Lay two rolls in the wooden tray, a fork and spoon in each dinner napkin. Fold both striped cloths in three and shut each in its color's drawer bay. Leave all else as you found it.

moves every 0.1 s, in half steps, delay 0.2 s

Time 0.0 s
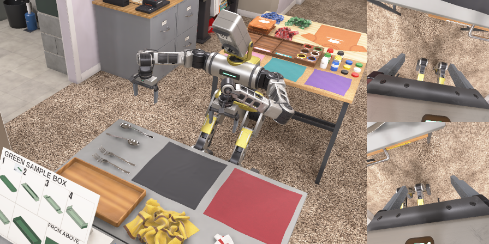C538 R466769647500600500414500551110e461745712 L559770594500600500414500551110e625746593

hold
R500498500 L500498500
R500490500e500490500 L500490500e500490500
R500480500e500480500 L500480500e500480500
R500472500e500470500 L500472500e500470500
R500464500e500464500 L500464500e500464500
R500456500e502460499 L500456500e499458498
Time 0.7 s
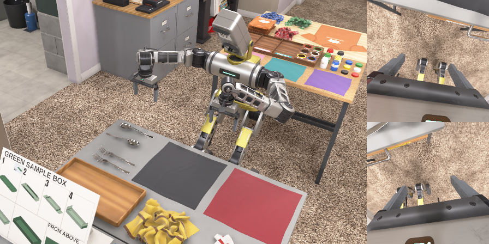C538 R466766647500600500414500551110e461741712 L559767594500600500414500551110e625742593

R500448500e500454497 L500448500e497454500
R500448500e500452497 L500448500e497452500
R500456500e500456500 L500456500e500456500
R500458500e500458500 L500458500e500456500
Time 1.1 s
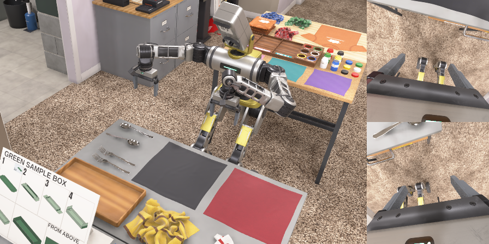C538 R466756647500600500414500551110e461731711 L559756594500600500414500551110e624731593

R500458500e500458500 L500458500e500458500
R500456500e500456500 L500456500e500458500
R500456500e500456500 L500458500e500458500
R500460500e500458500 L500460500e500458500
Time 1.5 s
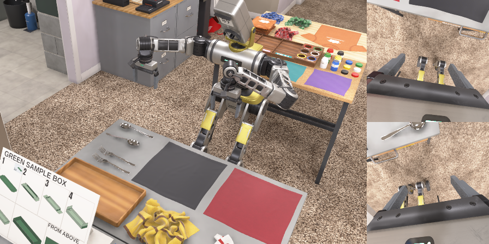C538 R466746647500600500414500551110e461722711 L559746594500600500414500551110e624722593

R500460500e500460500 L500460500e500460500
R500460500e500460500 L500460500e500460500
R500462500e500460500 L500462500e500460500
R500464500e500462500 L500464500e502462499
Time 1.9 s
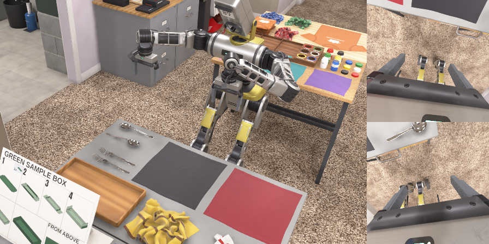C538 R466737647500600500414500551110e461713711 L559737594500600500414500551110e624713593

R500458500e500458500 L500458500e500458500
R500456500e500456500 L500456500e500456500
R500458500e500458500 L500458500e500458500
R500458500e500458500 L500458500e500460500
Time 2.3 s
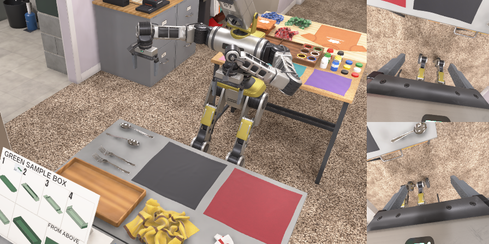C538 R466728647500600500414500551110e461703711 L559728594500600500414500551110e624704593

R500458500e500458500 L500458500e500458500
R500458500e500458500 L500460500e500458500
R500460500e500460500 L500460500e500458500
R500460500e500460500 L500460500e500460500
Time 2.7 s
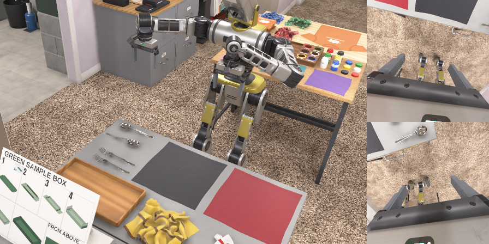C538 R466718647500600500414500551110e461694711 L559719594500600500414500551110e624694593

R500462500e500460500 L500460500e500460500
R500466500e498462501 L500466500e502464499
R500474500e498466504 L500474500e504468499
R500484500e500478503 L500484500e504482499
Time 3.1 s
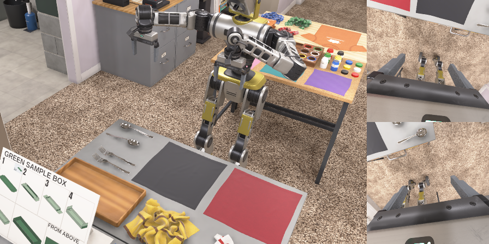C538 R466710647500600500414500551110e461685711 L559710594500600500414500551110e624686593

Le500494500
hold
hold
hold
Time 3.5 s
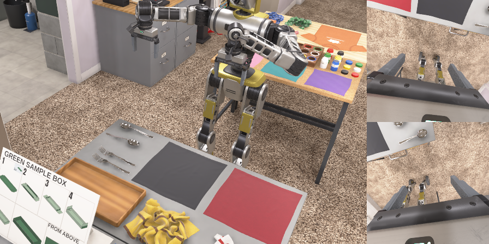C538 R466707647500600500414500551110e461683712 L559708594500600500414500551110e625683593

E502500
E518500
E543500
E563501
E565501
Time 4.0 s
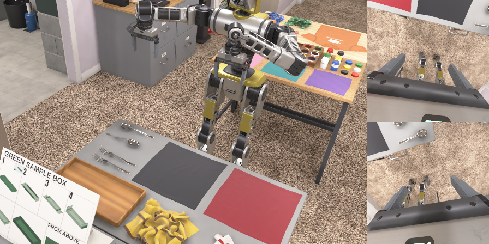C538 R466707647500600500414500551110e461683712 L559707594500600500414500551110e625683593

E545501
hold
hold
hold
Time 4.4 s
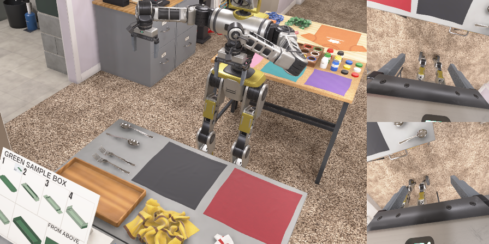C538 R466707647500600500414500551110e461683712 L559707594500600500414500551110e625683593

hold
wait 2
B501500501
B507500509
B517500523
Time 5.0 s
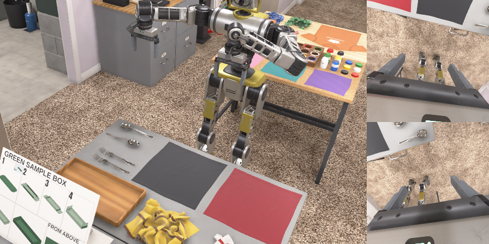C538 R466707647500600500414500551110e461683712 L559707594500600500414500551110e625683593

R500502494 L500502496 B529501539
B540502552
L502502495 B547503562
R501500498 B550503567
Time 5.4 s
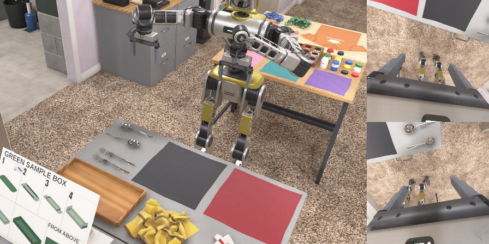C538 R468707623500600500409500542110e455683687 L566707581500600500409500542110e631683587

B550503566
R502498500 B546503562
B540502554
B531501542
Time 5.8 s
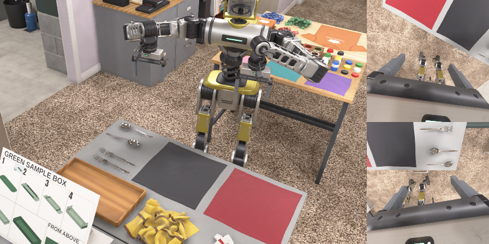C538 R478707581500600500403500523110e453683641 L583707559500600500403500523110e645683578

B519501527
R498500506 L498498504 B508501510
R498498508 L498498504 B507500492
B517499475
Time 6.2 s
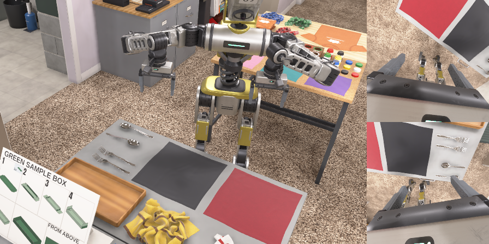C538 R486707563500600500401500514110e455683621 L592707550500600500401500514110e652683576

R494502498 L494502496 B530498460
B542498447
B549498438
L498500500 B552497434
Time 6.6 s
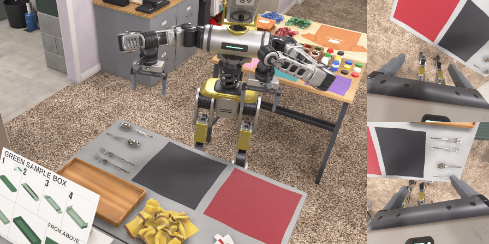C538 R472707563500600500403500525110e448683624 L576707538500600500403500525110e638683556

B551497435
B547497440
L501498502 B539498449
B529499462
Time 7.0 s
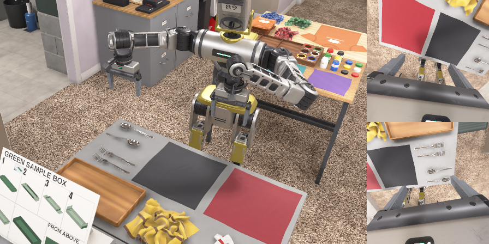C538 R448707563500600500410500544110e436683628 L545708518500600500410500544110e610683524

L503498503 B516500477
R503498501
R504498500 L505498502
hold
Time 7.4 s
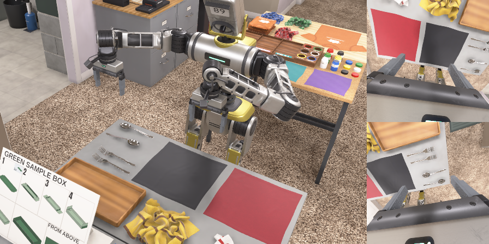C538 R438707565500600500414500551110e432683630 L532707513500600500414500551110e597683513

hold
hold
hold
hold
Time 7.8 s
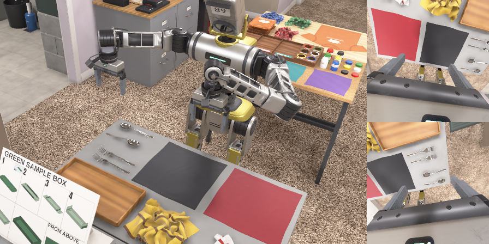C538 R439707565500600500414500550110e433683630 L533707513500600500414500550110e598683513

R500504500 L500504500
R500516500e500514500 L500514500e500514500
R500530500e500532500 L500530500e500532500
R500542500e500542500 L500542500e500542500
R500546500e500542500 L500546500e500544500
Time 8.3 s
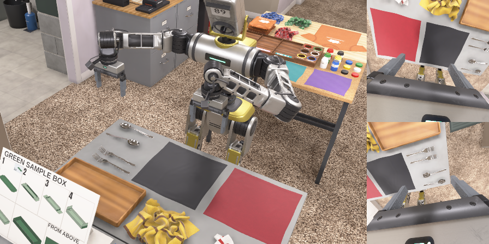C538 R439711565500600500414500550110e433686630 L533711513500600500414500550110e598687513

R500540500e500542500 L500542500e500542500
R500526500e501532497 L500528500e498532501
R500512500 L500512500
hold
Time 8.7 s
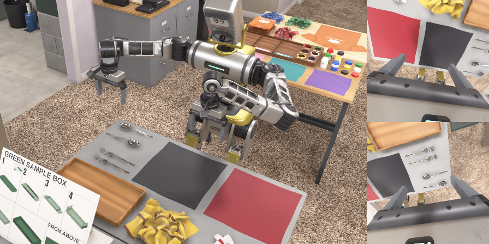C538 R439719565500600500414500550110e433695630 L533720513500600500414500550110e598696513

hold
hold
hold
E497502
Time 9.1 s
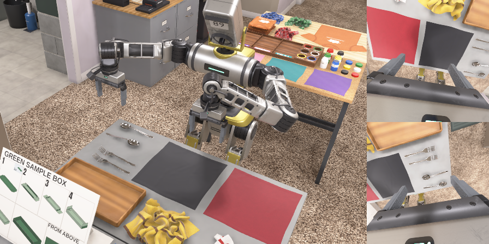C538 R439719565500600500414500550110e433695630 L533720513500600500414500550110e598696513

E481514
E457532
E439546
E441544
E461529
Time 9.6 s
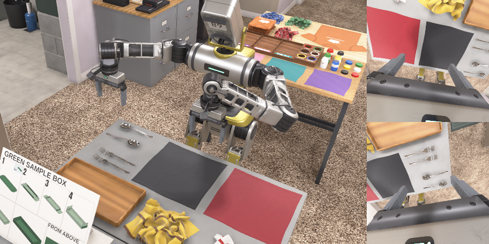C538 R439719565500600500414500550110e433695630 L533720513500600500414500550110e598696513

hold
hold
hold
hold
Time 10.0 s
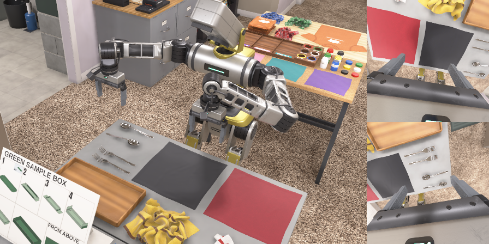C538 R439719565500600500414500550110e433695630 L533720513500600500414500550110e598696513

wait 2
R502500509500508500496
R506502518500516500489e496496521
R511504527500524500500e496486534
R514506534500532500493e497484541 L500500500
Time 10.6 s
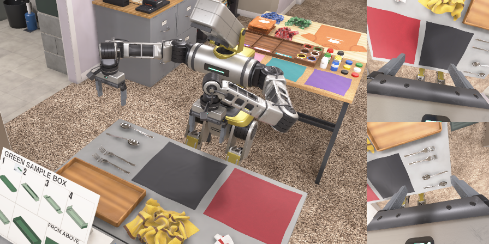C538 R440719566500600500416500554099e432695632 L533720513500600500414500550110e598695513

R514508537500536500500e498488542
R514510537500536500493e498490542
R515514539500534500500
R517518538500534497493
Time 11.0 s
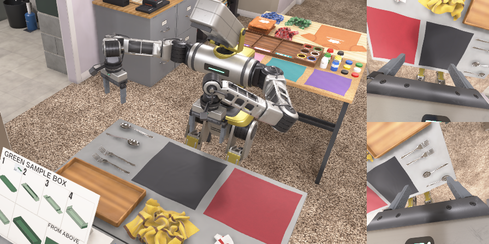C538 R442721574499600500431500573085e432692641 L533720513500600500414500550110e598696513

R514522537500536497500
R513524536500536500493
R514528537500534500500
R513530536502534499494
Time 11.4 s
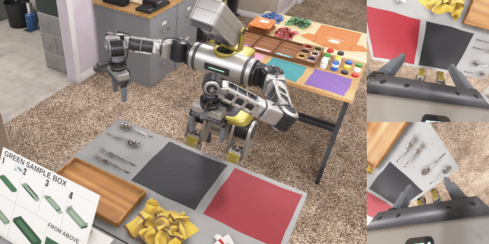C538 R446725582500600500453500588071e432694650 L533720513500600500414500550110e598695513

R513534533502534499500
R514538534500534500494
R514538534500536500500
R514540534500536500494
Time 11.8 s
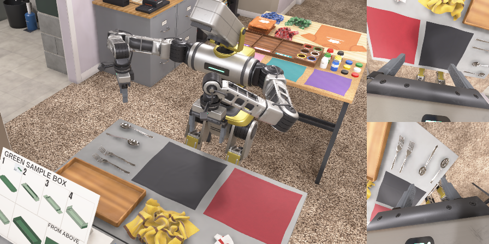C538 R449732590500600500478500598059e433696659 L533720513500600500414500550110e598695513

R515544532500534500500
R515548532500534500495
R514552530500534500500
R515556529500534500496
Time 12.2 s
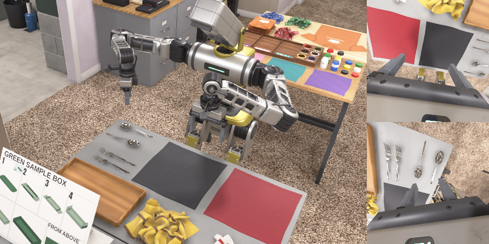C538 R452742597500600500505500600048e435698667 L533720513500600500414500550110e598695513

R513562526500532500500
R510570523500528500497
R509574521500524500500
R509572518499522498500
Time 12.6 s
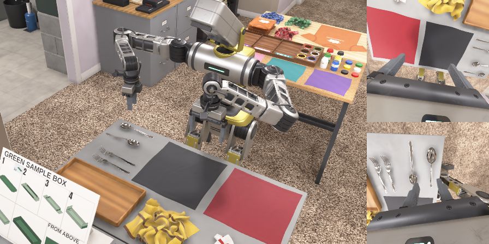C538 R455755603500600500530500595041e438700674 L533720513500600500414500550110e598695513

R507558512499518498500
R505542509500512500500
R501522504
R500506500500500500503
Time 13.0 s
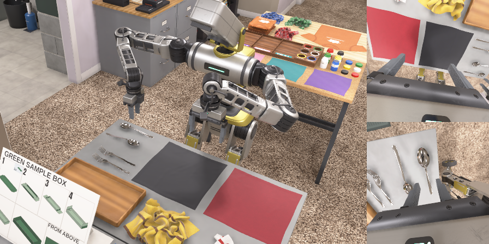C538 R457769607500600500544500590041e438701675 L533720513500600500414500550110e598695513

R500500500500500500500
R500500500500500500496
hold
hold
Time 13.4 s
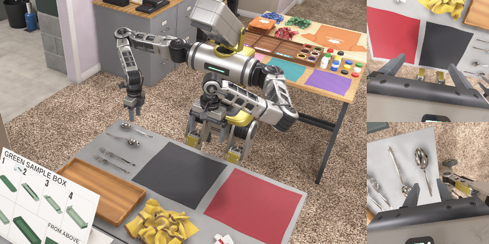C538 R457771607500600500545500589044e438701675 L533720513500600500414500550110e598695513

hold
R503520498500502500500
R507542492
R508550491500502500500
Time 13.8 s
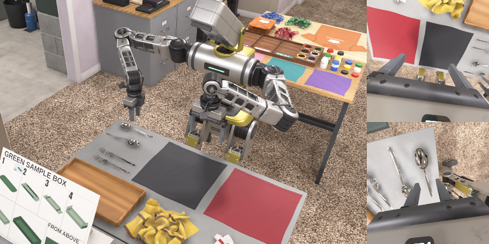C538 R457772607500600500546500589040e438701674 L533720513500600500414500550110e598695513

R505544491
R503526495
hold
hold
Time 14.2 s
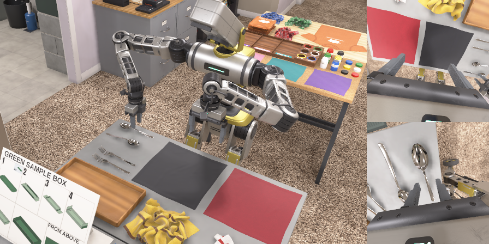C538 R458782605500600500547500588040e436704670 L533720513500600500414500550110e598695513

hold
R500500500
R500504500
R500506500
R500506500
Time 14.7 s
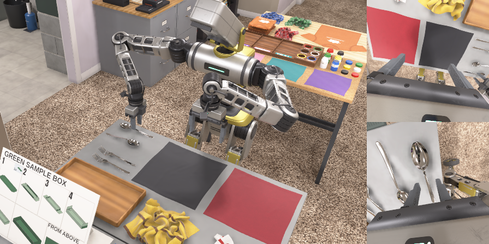C538 R459782605500600500547500588040e436704670 L533720513500600500414500550110e598695513

R500506500
R500506500
R500506500
R500506500
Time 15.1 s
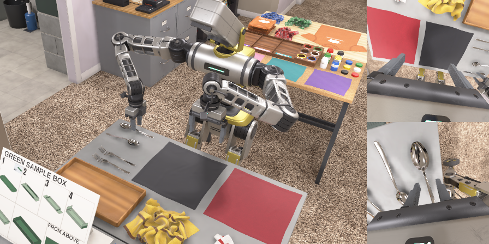C538 R459784605500600500547500588040e436705669 L533720513500600500414500550110e598695513

R500506500
R500506500
R500506500
R500506500
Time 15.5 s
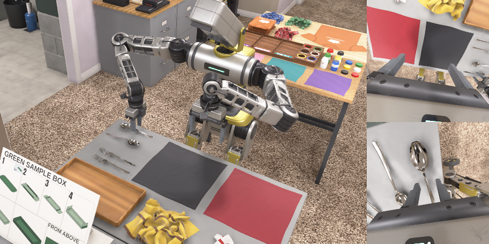C538 R459785605500600500547500588040e436705669 L533720513500600500414500550110e598695513

R500506500
R500506500
R500506500
R500506500
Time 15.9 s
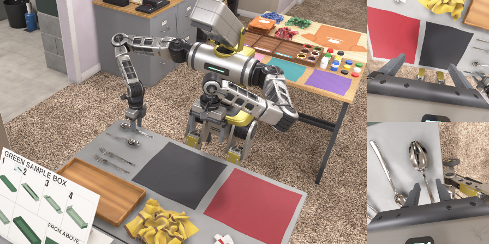C538 R459786605500600500547500588040e436706669 L533720513500600500414500550110e598695513

R500506500
R500506500
R500506500
R500506500
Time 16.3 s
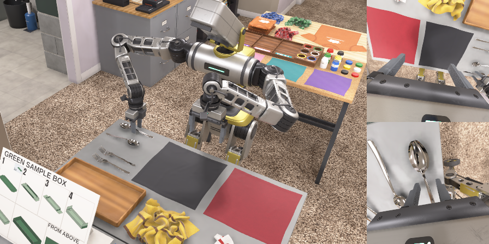C538 R459788605500600500547500588040e436706668 L533720513500600500414500550110e598695513

R500506500
R500506500
R500504500
hold
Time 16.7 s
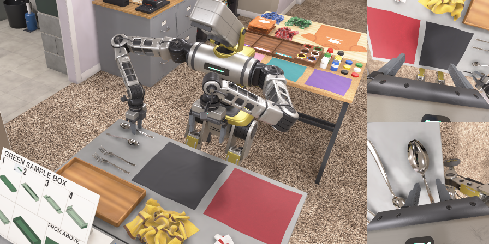C538 R459789605500600500547500588040e436707668 L533720513500600500414500550110e598695513

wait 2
R500502500
R500504500
R500504500
hold
R501502502
